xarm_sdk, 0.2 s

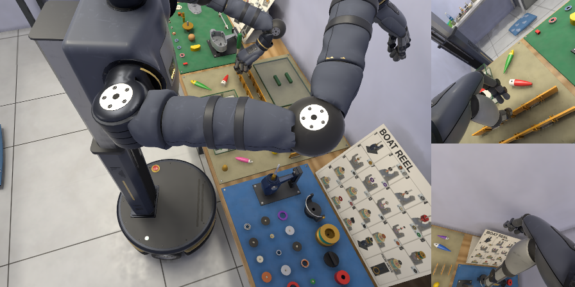R 592 -8 1304, 0 0 -100, 100 0 0, 96, tips 15 -12 123, 21 106 124, 4 106 125, -13 107 122, -28 104 102. L 365 383 854, 0 0 -100, 95 31 0, 15, tips 15 -32 124, 23 -61 125, 6 -62 125, -10 -40 66, -21 -39 59. Base. Camera 225 -563 1764, 2 53 -85, 100 1 3
right.set_servo_cartesian([591.9, -8.5, 1304.4, -180.0, 0.0, 90.0])
right.set_gripper_position(850)
right.move_thumb(15.0, -12.0, 123.1)
right.move_index(21.1, 105.6, 124.2)
right.move_middle(3.9, 106.2, 125.3)
right.move_ring(-12.5, 106.7, 121.6)
right.move_little(-28.2, 104.3, 102.2)
left.set_servo_cartesian([365.5, 383.2, 853.6, -180.0, -0.3, 108.3])
left.set_gripper_position(132)
left.move_thumb(15.0, -31.6, 124.5)
left.move_index(23.4, -61.4, 125.1)
left.move_middle(5.8, -61.7, 125.5)
left.move_ring(-10.2, -40.2, 66.0)
left.move_little(-21.0, -39.4, 59.3)
base.move(0.0, 0.0, 0.0)

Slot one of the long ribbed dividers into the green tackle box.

right.set_servo_cartesian([591.9, -8.5, 1304.5, -180.0, 0.0, 90.0])
left.set_servo_cartesian([366.8, 380.7, 839.5, -180.0, -0.3, 108.4])
left.set_gripper_position(134)
left.move_thumb(15.0, -31.7, 124.5)
left.move_middle(5.8, -61.9, 125.5)
left.move_ring(-10.5, -40.1, 66.5)
left.move_little(-20.6, -39.3, 59.2)
